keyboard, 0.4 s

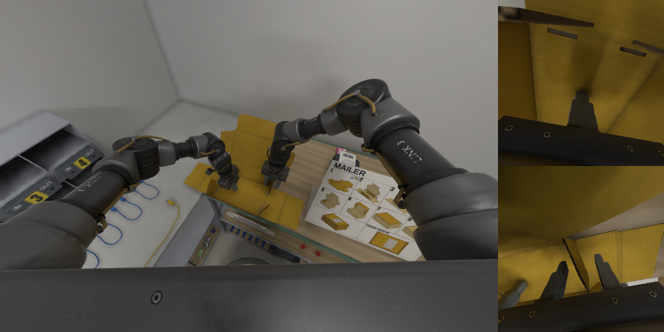R 106 683 381, -7 98 -16, 92 0 -39, 45. L -70 728 387, 23 97 -10, 40 0 92, 0. Base. Head -1 54. Camera 754, 0 81 58, 100 0 0

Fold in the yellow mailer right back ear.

R> a1 w1 x9
